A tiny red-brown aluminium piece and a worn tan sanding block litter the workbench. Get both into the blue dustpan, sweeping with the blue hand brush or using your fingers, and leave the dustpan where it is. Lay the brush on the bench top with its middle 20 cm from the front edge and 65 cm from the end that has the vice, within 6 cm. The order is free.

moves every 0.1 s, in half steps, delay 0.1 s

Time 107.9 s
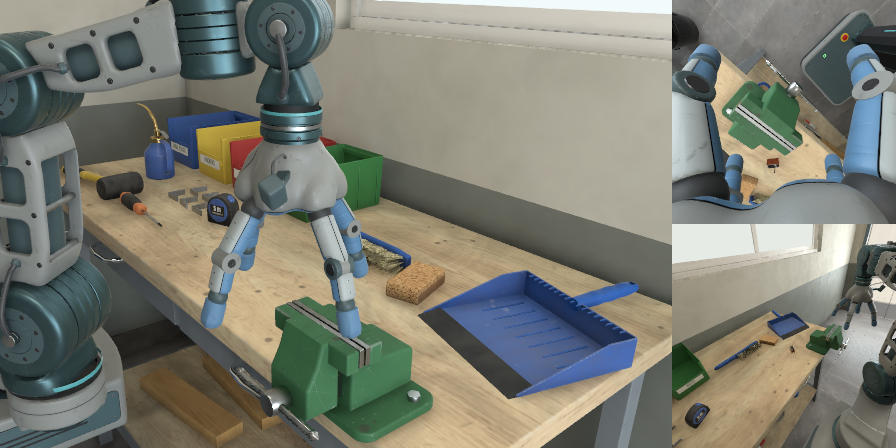C520 R489571396500600500437500578161t500407658i593500658m500593658r407500658e420521409

hold
R500494500
R500480500e500482500
R500464500e500464500
R500452500e500454500
R500448500e502456500
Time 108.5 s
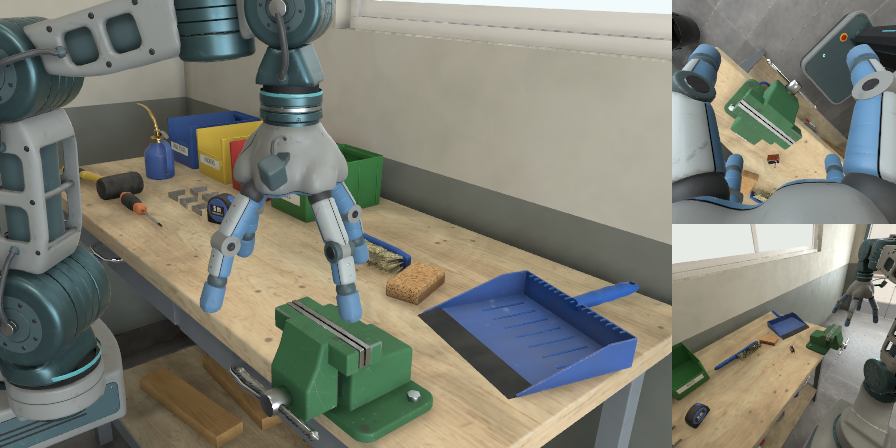C520 R489565396500600500437500578161t500407658i593500658m500593658r407500658e420518409

R500452500e502458500
R500462500e500458500
R500478500e496464500
hold
hold
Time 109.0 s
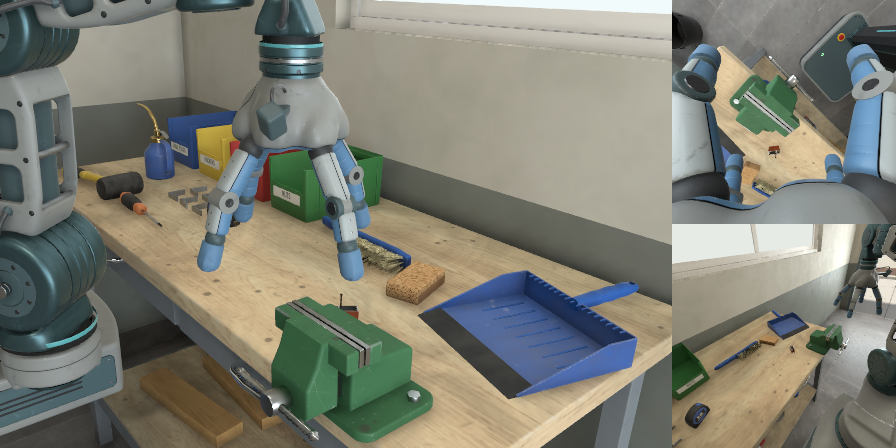C520 R489556396500600500437500578161t500407658i593500658m500593658r407500658e420506409

hold
hold
hold
R501500512500502500500
R504500526500504500500
R507500544500506500500
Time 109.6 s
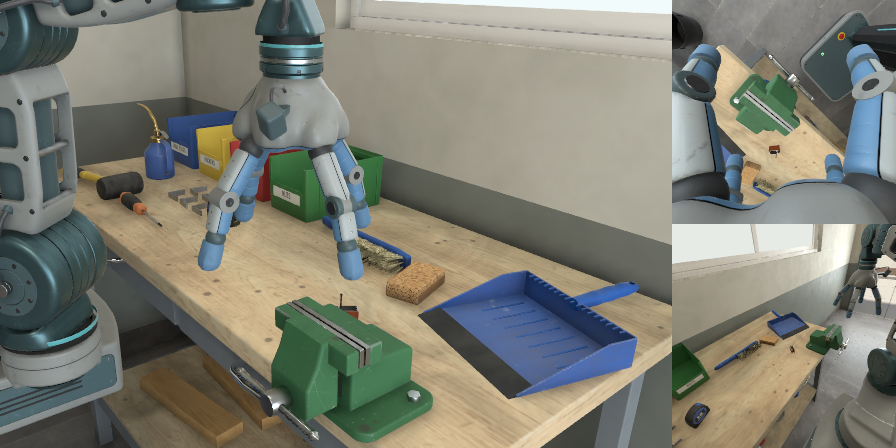C520 R490556398500600500438500579161t500407658i593500658m500593658r407500658e420507410

R508502556500508500500
R509504569500510500500
R510506581500512500500t500504500i496500500m500496500r504500500
R513506593500514500500t500506502i492500503m500492503r508500503
R516506601500516500500t500504500i496500500m500496500r504500500
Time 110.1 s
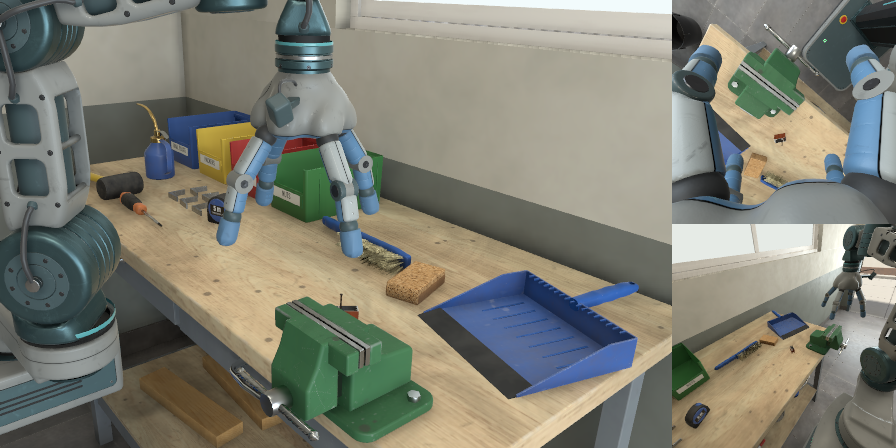C520 R492557417500600500446501584161t500410658i590500658m500590658r410500658e422506415

R514508605500516500500t500504499i497500499m500497499r503500499
R514510605502516500500t500508498i493500498m500493498r507500498
R514512605502518500500t500503501i496500501m500496501r504500501
R514512605500518500500t500510502i484500503m500484503r516500503
R514512605500516500500t500505500i496500500m500496500r504500500
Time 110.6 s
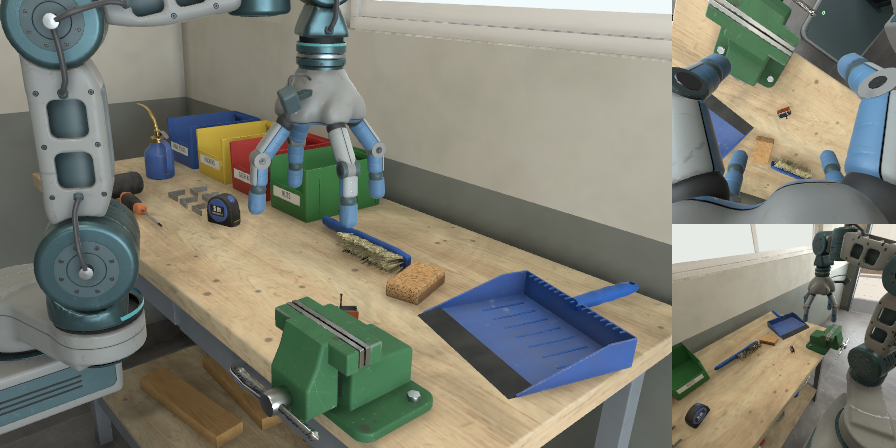C520 R496560445500600500461500592145t500418659i581500659m500581659r419500659e429506423

R514514605500516500500t500508499i493500499m500493499r507500499
R510516606500516500500i499500498m500499498r501500498
R510516608500516500500t500504500i494500500m500494500r506500500
R510516606500516498500t500503500i499500499m500499499r501500499e540504547
R512518605500516498500t500510499i492500499m500492499r508500499
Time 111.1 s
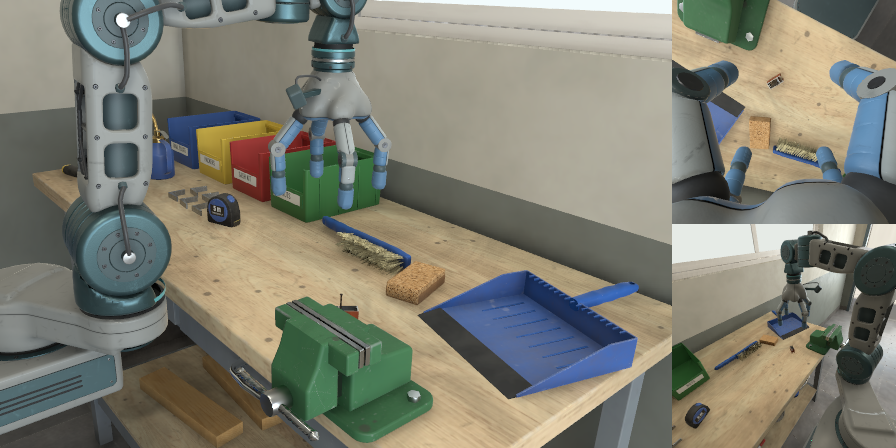C520 R500564473500600499475500597127t500427658i573500658m500573658r427500658e439507435

R512520603502516500500i491500499m500491499r509500499
R512520607502516500500t500504500i494500500m500494500r506500500
R512522603502516500500t500504500i497500500m500497500r503500500
R512522601502516500500t500506500i490500500m500490500r510500500e532510572
R510526602502516500500t500505500i489500500m500489500r511500500
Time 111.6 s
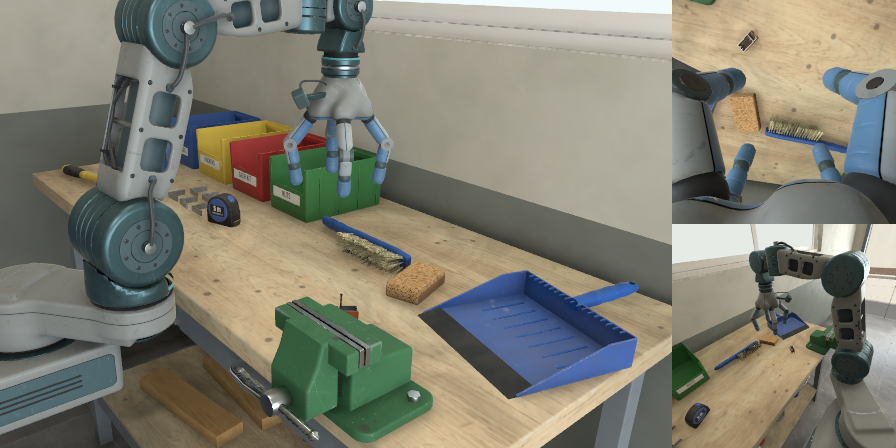C520 R503570500500600499490501600108t500437657i564500658m500564658r436500658e450510452

R510528604502516500500t500510500i488500500m500488500r512500500
R510530600502516498500t500504500i497500500m500497500r503500500
R512532599500516498500t500511499i488500498m500488498r512500498
R510536602500516498500t500505500i495500500m500495500r505500500
R508540602502516500500t500505500i495500500m500495500r505500500
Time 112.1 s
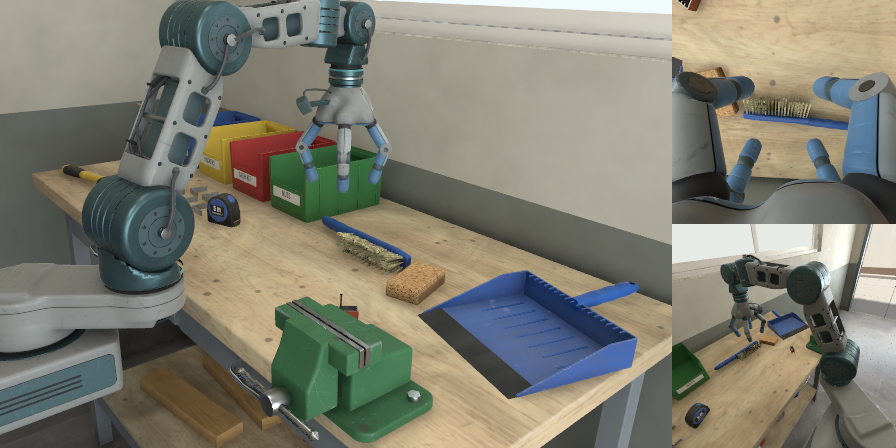C520 R506578527500600499505501600082t500449657i550500657m500550657r450500657e457516474

R507544594502516500500i498500500m500498500r502500500
R507544588502516498500t500508499i487500498m500487498r513500498
R506544582502512498500t500502500i498500500m500498500r502500500
R505544572502508498500t500505500i493500499m500493499r507500499
R506544558t500498501i505500501m500505501r495500501
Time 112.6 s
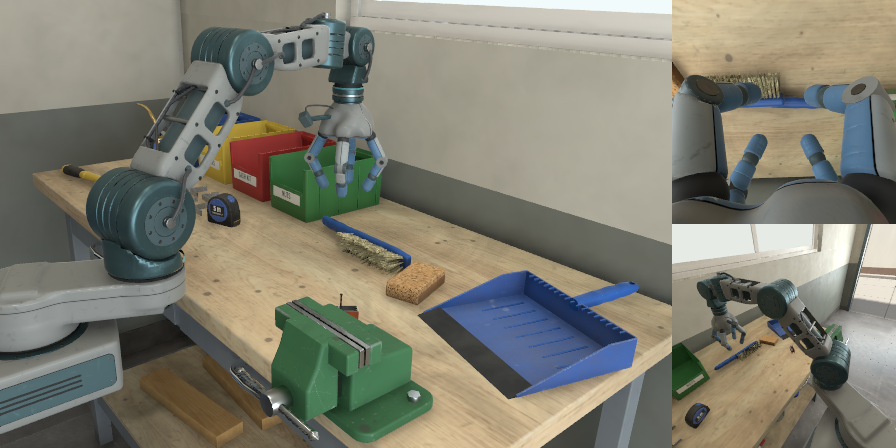C520 R507590550500600500517500599071t500454657i543500657m500543657r457500657e463526493

R506542548
R503538538
R502534528
R501528518500500500500
R503522512
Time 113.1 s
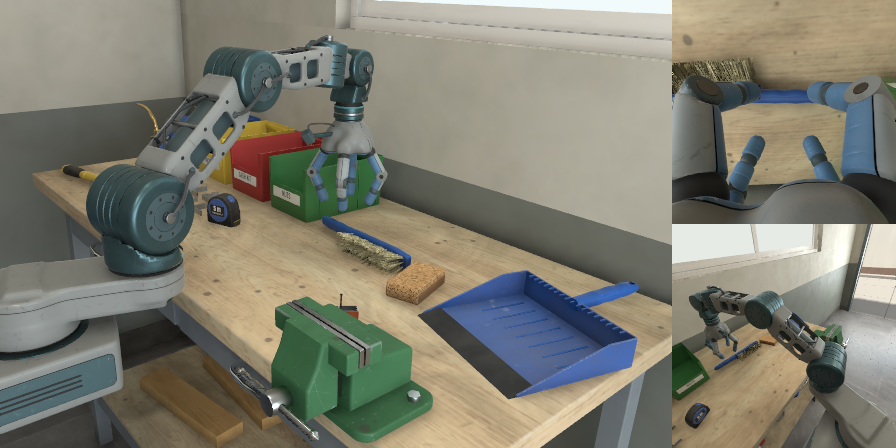C520 R508600559500600500518500598075t500453658i547500657m500547657r453500657e464533502

R500514506
hold
hold
hold
hold
R500502500
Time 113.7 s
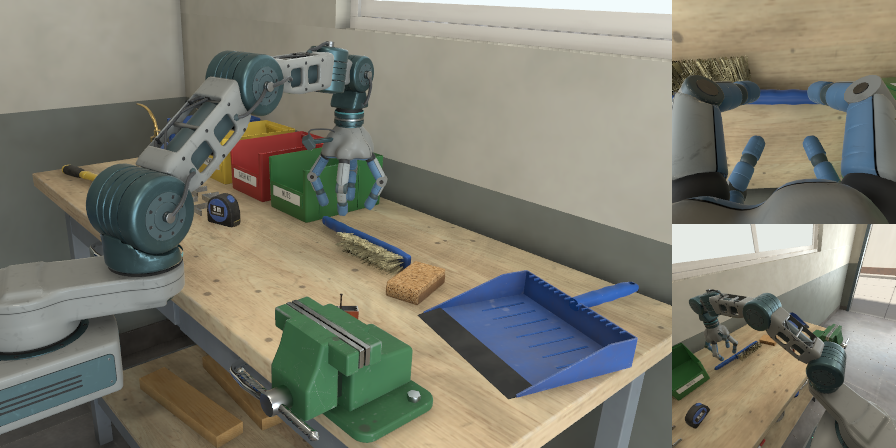C520 R508601560500600500518500598076t500453658i547500657m500547657r453500657e464534503

R500506500
R498510502
R498512502
R498512502
R498512500
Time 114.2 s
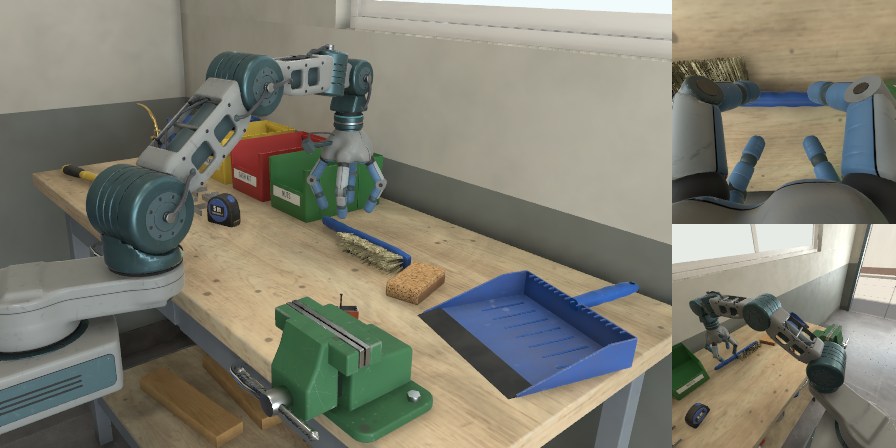C520 R508604560500600500518500598076t500453658i547500657m500547657r453500657e465534503

R498512502
R498512502
R500512500
R500512500
R500510500
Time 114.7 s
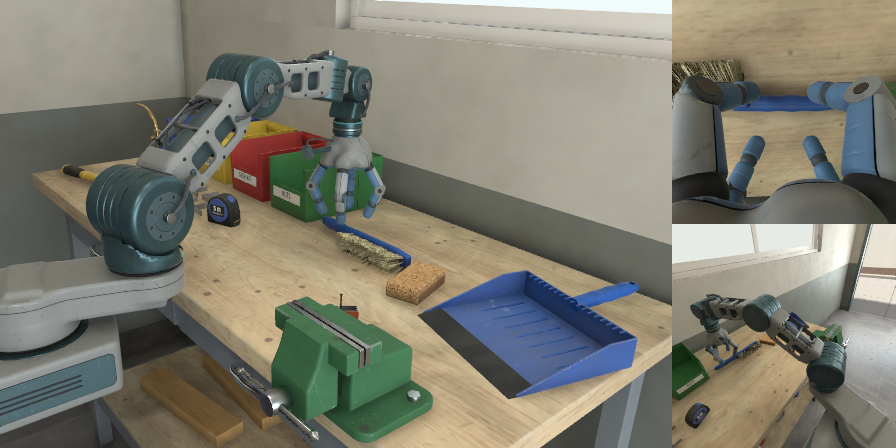C520 R508607560500600500518500598076t500453658i547500657m500547657r453500657e465535503

R498510500
R498512500
R500512500
R500512500
R500510500e504508496
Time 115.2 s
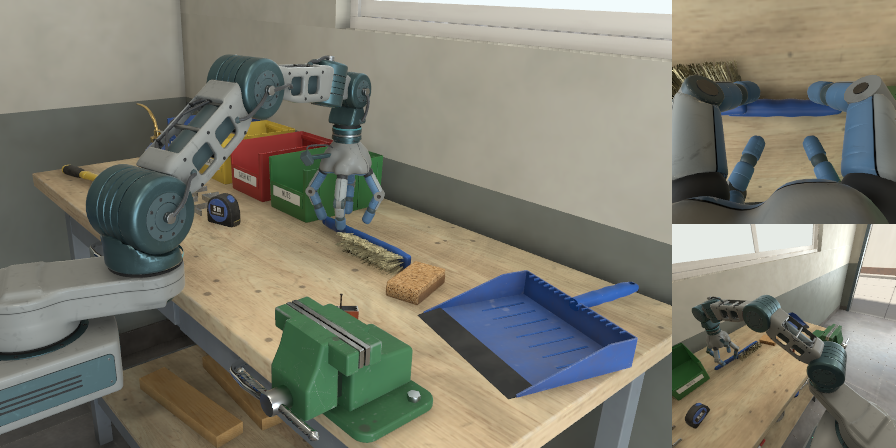C520 R508610561500600500518500598076t500453658i547500657m500547657r453500657e465536503

R500510500
R500512500
R498512502
R498512500
R500510500
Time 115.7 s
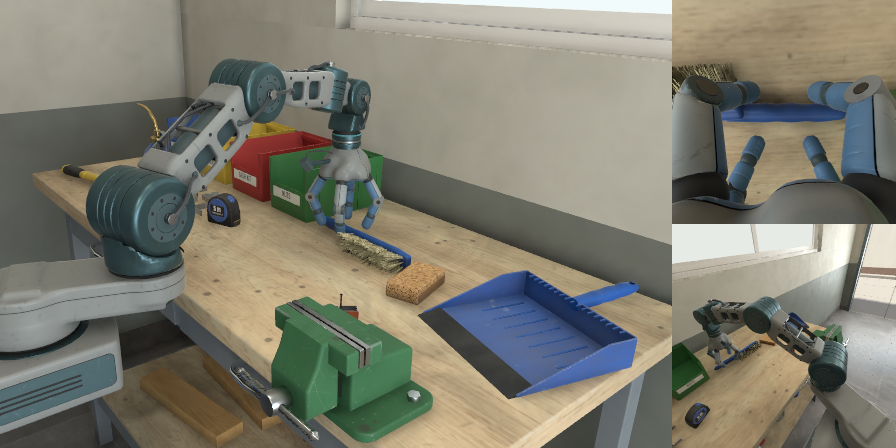C520 R507613561500600500517500598076t500453658i547500657m500547657r453500657e465537503

R502512500
R500512500
R500512500
R500510500
R500510500
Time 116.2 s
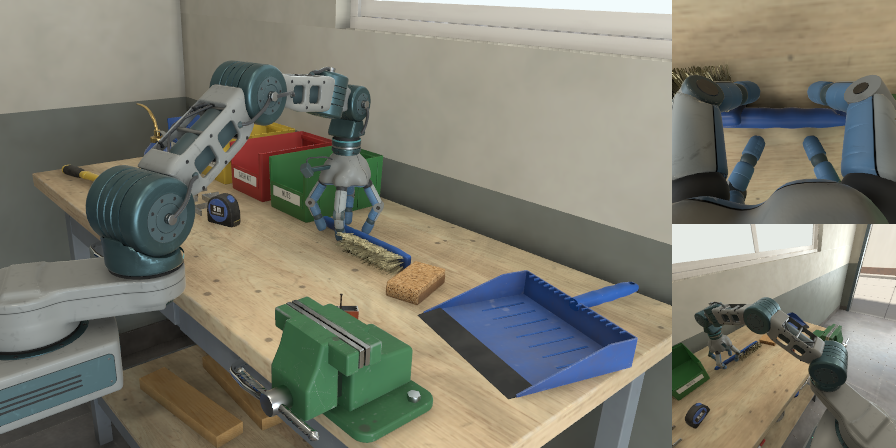C520 R507616561500600500518500598076t500453658i547500657m500547657r453500657e466538503

R498508500
R500506500
R500502500
hold
hold
Rt500505500i495500500m500495500r505500500
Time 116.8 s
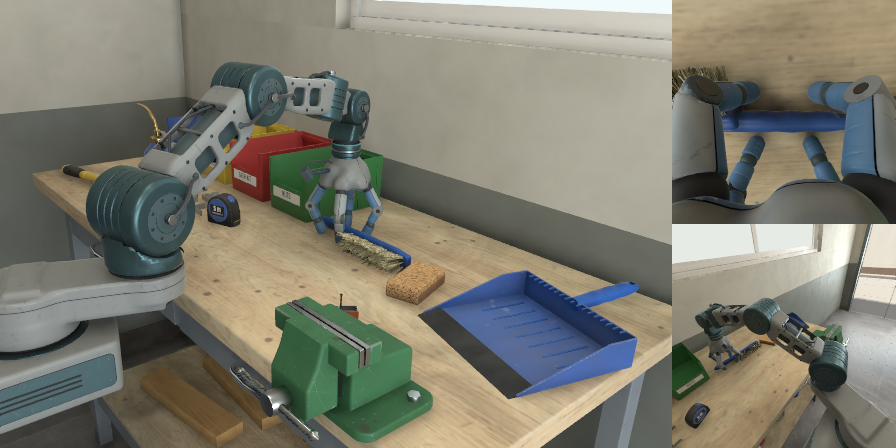C520 R507618561500600500518500598076t500453658i547500657m500547657r453500657e466538504

hold
Rt500505500
Rt500505500i495500500m500495500r505500500
Rt500505500i495500500m500495500r505500500
Rt500505500
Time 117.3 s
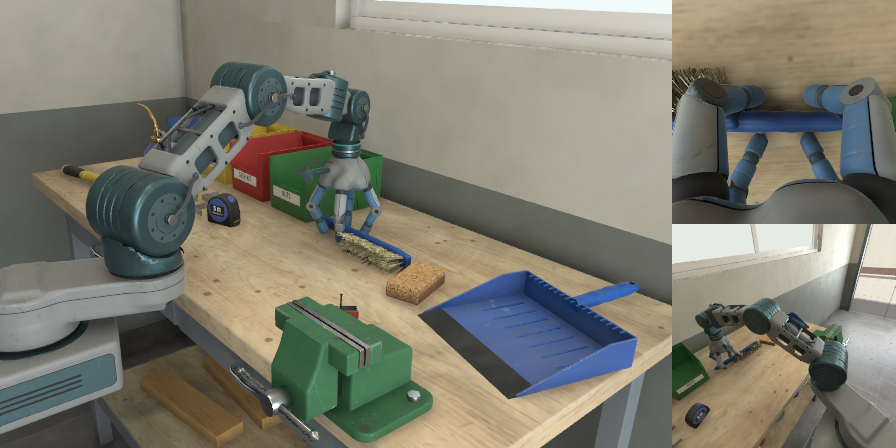C520 R507618561500600500518500598061t500460658i540500657m500540657r460500657e466538504

Rt500505500i496500500m500495500r505500500
Rt500505500i496500500m500496500r504500500
Rt500505500i496500500m500496500r504500500
Rt500505500i496500500m500496500r504500500
Rt500505500i496500500m500496500r504500500
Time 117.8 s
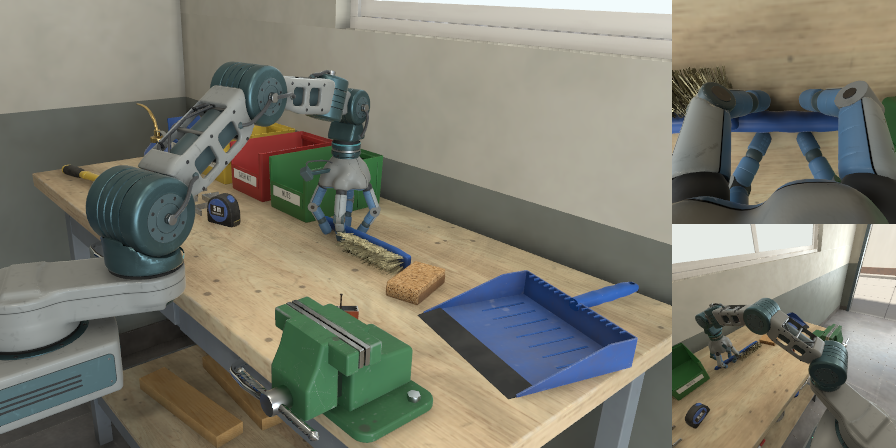C520 R507618561500600500518500598047t500468658i534500657m500534657r466500657e466538504

Rt500505500i496500500m500496500r504500500
Rt500499500i496500500m500496500r504500500
Rt500498500i496500500m500496500r504500500
Ri496500500m500496500r504500500
Ri496500500m500496500r504500500
Ri496500500m500496500r504500500
Ri499500500m500501500r504500500
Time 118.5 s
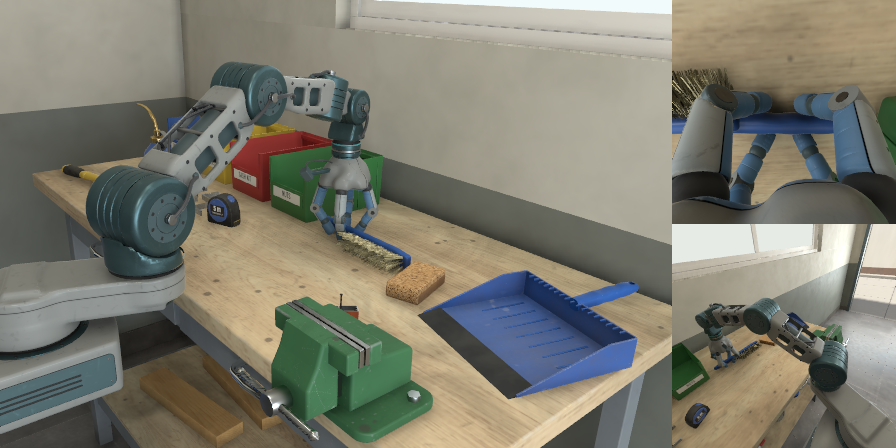C520 R507618561500600500518500598040t500469658i527500658m500527658r473500658e466538504

Rt500503499i497500499m500497499r503500499
Rt500509497i489500495m500488495r511500495
Rt500514494i479500490m500478490r520500490
Rt500516492i473500486m500474486r526500486
Rt500515493
Rt500514494m500476487r524500487
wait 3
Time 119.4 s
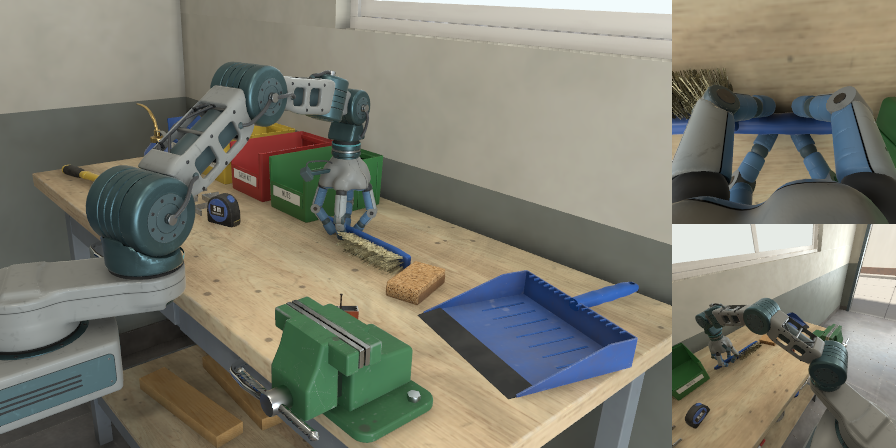C520 R507618561500600500518500598031t500474656i525500656m500524656r476500656e466538503

R500492500
R498484500
R496474498
R492466497
R486458495
R475456494
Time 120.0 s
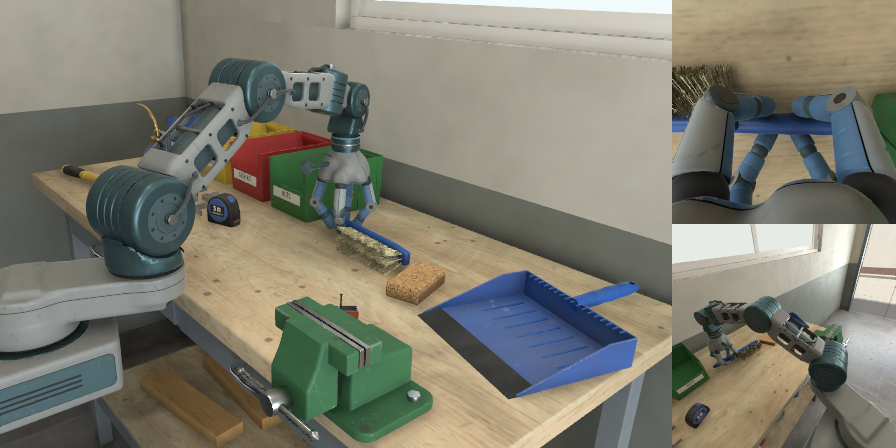C520 R506612560500600500518500598031t500474656i525500656m500524656r476500656e464535502

R463458493498494498500
R453462490498488498500
R447468486498486500500
R443474484498488500500
R441480484498488500500
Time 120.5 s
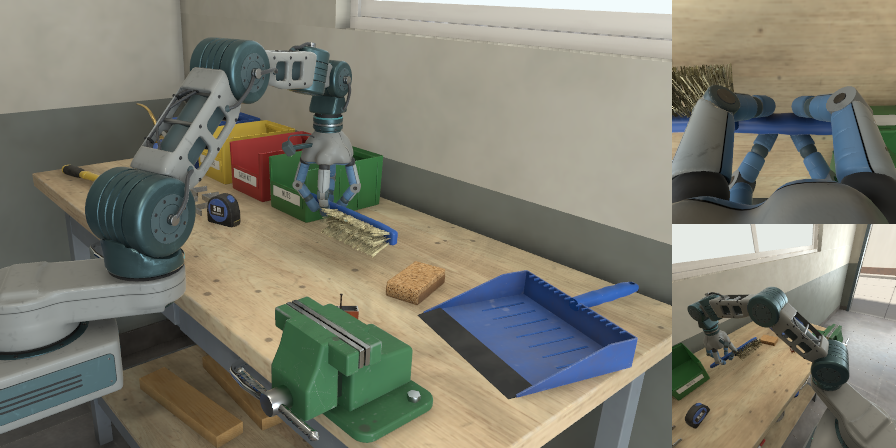C520 R495603558500600500510500600031t500474656i525500656m500524656r476500656e457526496

R439484485498486500500
R439488485498486500500
R441490484498486500500
R439494485498486500500
R439498485498486500500
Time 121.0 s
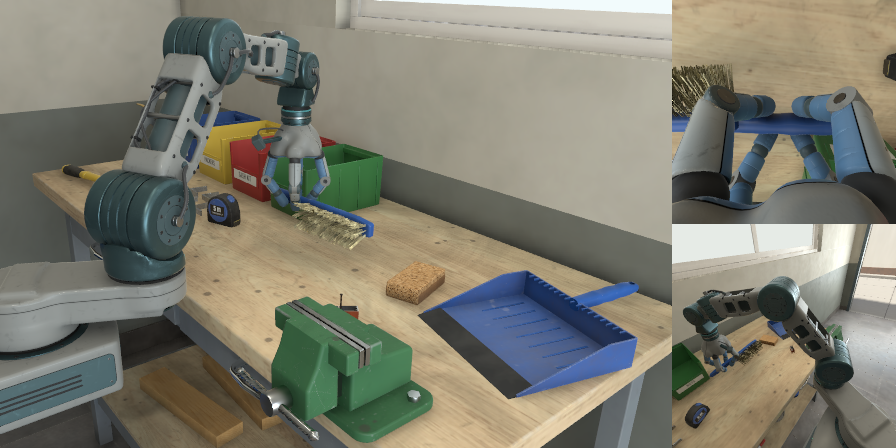C520 R479600554500600500498500600031t500474656i525500656m500524656r476500656e449519489

R439502487498488500500
R439504487498488500500
R439508487498486500500e478494480
R439512487498488500500
R447516488498492500500
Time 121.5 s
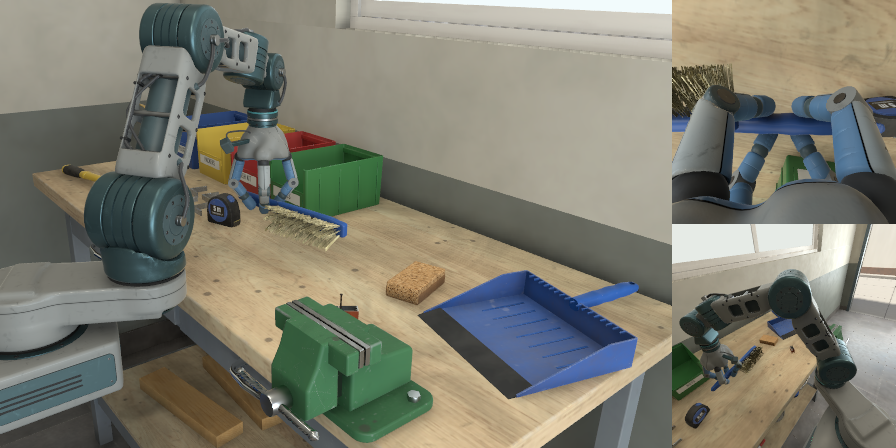C520 R463601551500600500485500599031t500474656i525500656m500524656r476500656e443516483

R453520492
R465522493
R475522492500500498500
R486520495
R492516499
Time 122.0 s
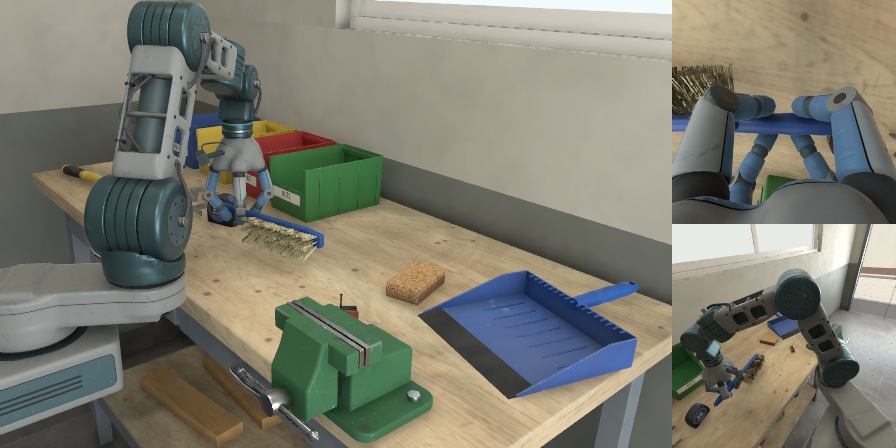C520 R453607549500600500483500599031t500474656i525500656m500524656r476500656e440515483

hold
R498502500
hold
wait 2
R500500500
R500506500
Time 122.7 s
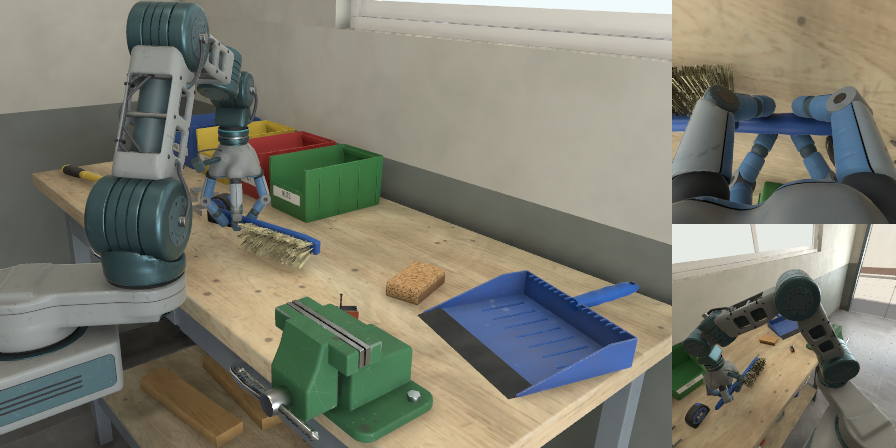C520 R452609549500600500483500599031t500474656i525500656m500524656r476500656e440515483

R500510500
R500510498
R500508498
R500508500
R500510500
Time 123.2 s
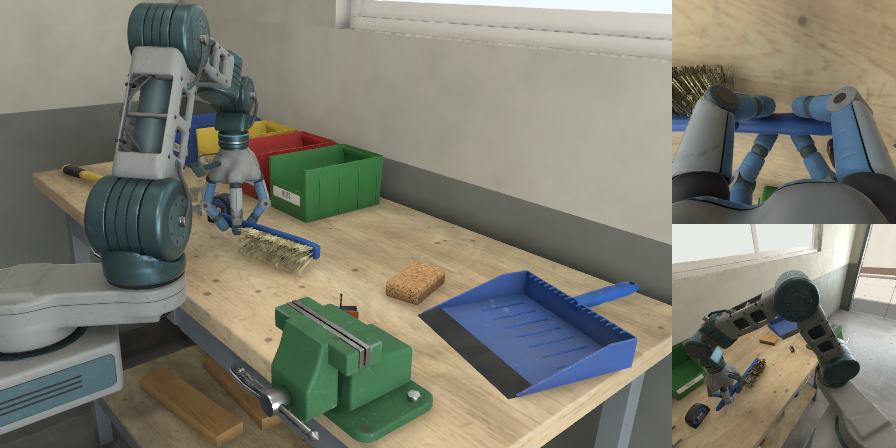C520 R452612548500600500483500599031t500474656i525500656m500524656r476500656e441516484

R500510500
R500510500
R500508500
R500510500
R500510500
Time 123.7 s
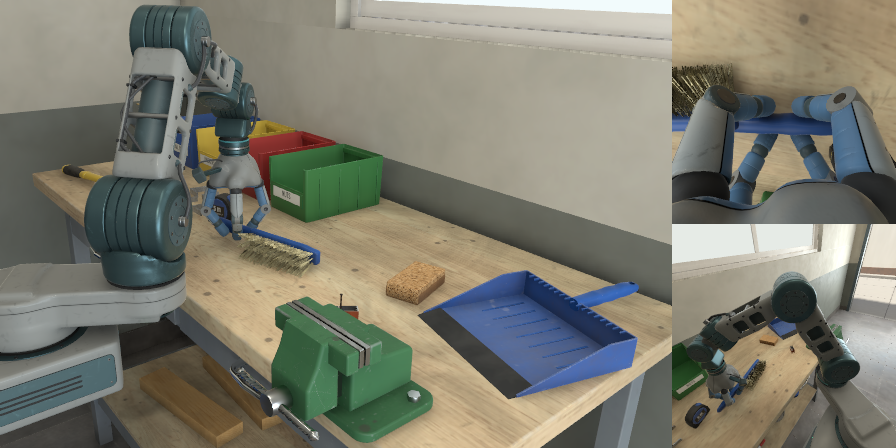C520 R452615549500600500483500599031t500474656i525500656m500524656r476500656e441517485

R500510500
R500508500
R500506500
R500504500
hold
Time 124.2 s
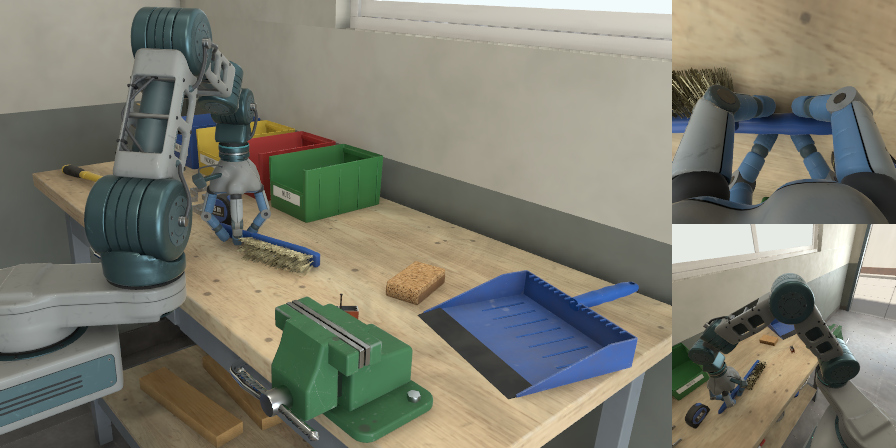C520 R452617549500600500483500599031t500474656i525500656m500524656r477500656e441517486

R500502500
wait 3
Rt500507497i487500494m500488494r512500494
Rt500499500i500500501m500501500r501500500
Rt500498500i502500500m500502500r498500500
Rt500496500i504500500m500504500r496500500
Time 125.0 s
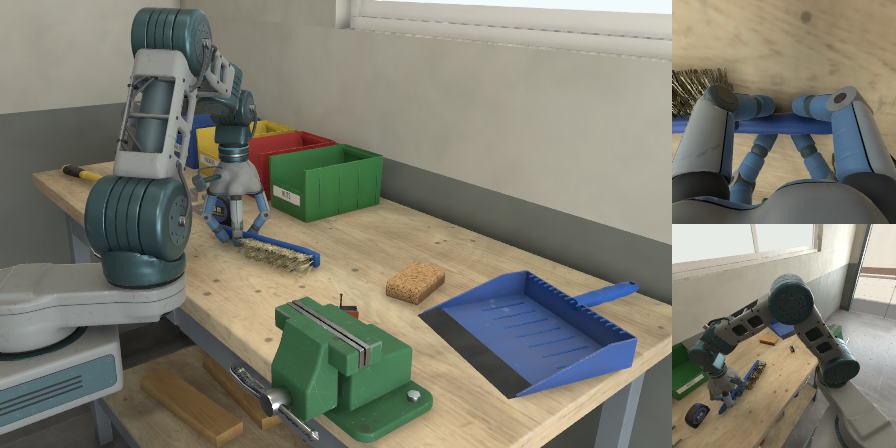C520 R452618549501600500483500599035t500472656i527500657m500526656r475500657e441518487

Rt500489500i512500499m500512500r487500500
Rt500482501i518500500m500519500r480500500
Rt500486501i515500500
Rt500494501i508500501m500508501r491500501
Rr498500501
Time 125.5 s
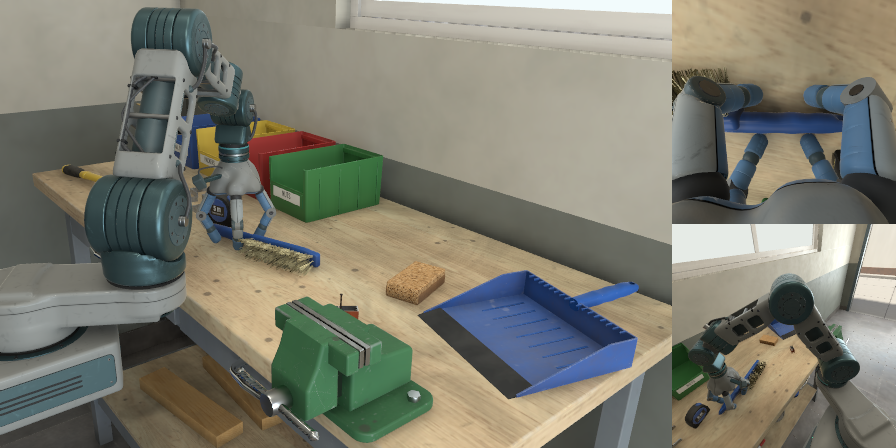C520 R452617549500600500483500599070t500455657i544500657m500544657r456500657e441518487

hold
Ri499500500r501500500
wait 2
R502486498
R502468498
R504446498
R506430494t500495500i506500500m500506500r494500500
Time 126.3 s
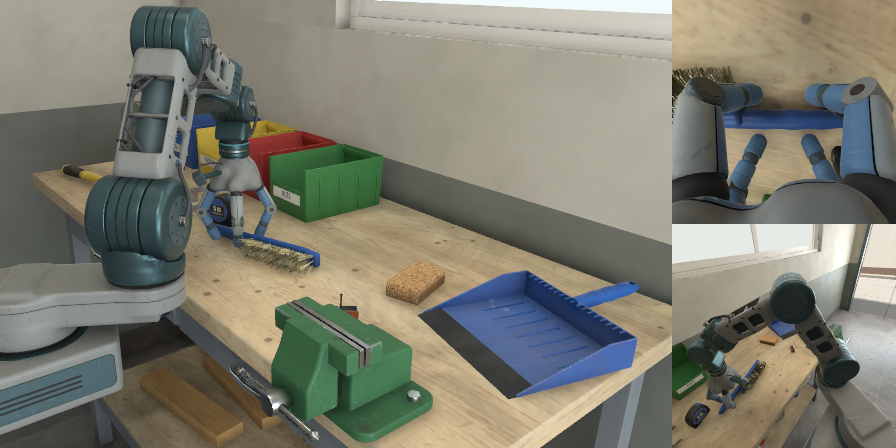C520 R453613548500600500483500599069t500456657i544500658m500544657r457500657e440516484

R511422485
R516424475t500495500r494500500
R527434462500502502500t500485500i515500500m500515500r485500500
R536448449t500494500i506500500m500506500r494500500
R541464437498502500500t500485500i515500500m500515500r485500500
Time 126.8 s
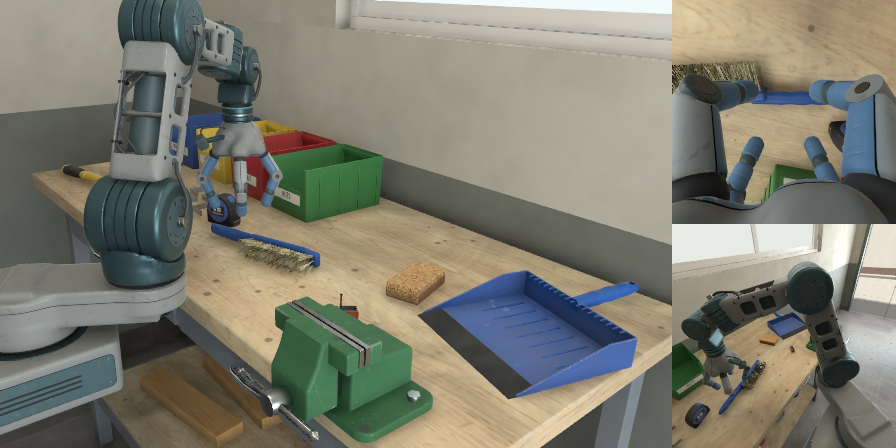C520 R457594542500600501484499599090t500445657i554500658m500554658r446500658e441511472

R543478433498502500500t500496500i505500500m500505500r495500500
R537490439498504500500t500485500i516500500m500516500r484500500
R532496449t500481500i524500500m500524500r476500500
R518498471t500474501i526500501m500526501r474500501
hold
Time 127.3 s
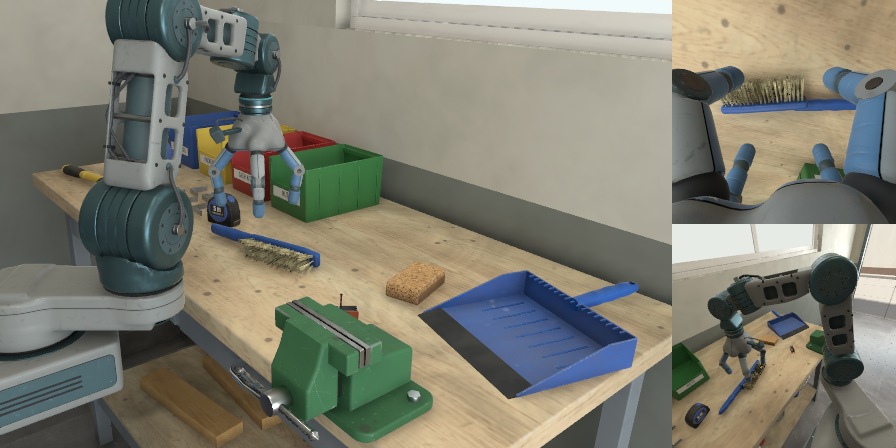C520 R467590527500600500486500599133t500424658i576500658m500576658r424500658e441509461

Ri513500499m500513499r487500499
Rt500494499
hold
Ri503500499r497500499
Ri510500495r490500495
